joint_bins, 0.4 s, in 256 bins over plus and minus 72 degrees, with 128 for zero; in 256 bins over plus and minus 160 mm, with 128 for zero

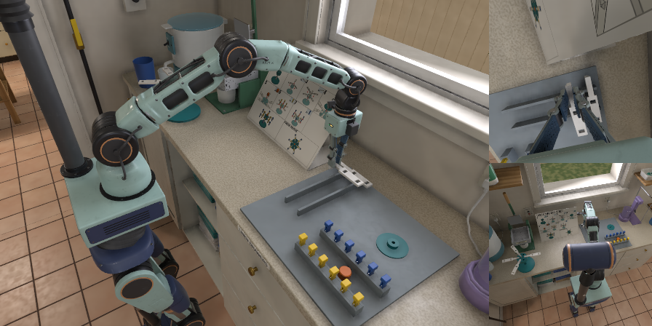R joints 11 56 -6 59 5 65 73, 662 -156 84, 0 0 -100, 100 0 0, 13. Torso joints 430. Base. Camera -46 -767 793, 39 67 -63, 86 -51 0

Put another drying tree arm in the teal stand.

124 115 127 133 128 136 131 0 128 128 128 128
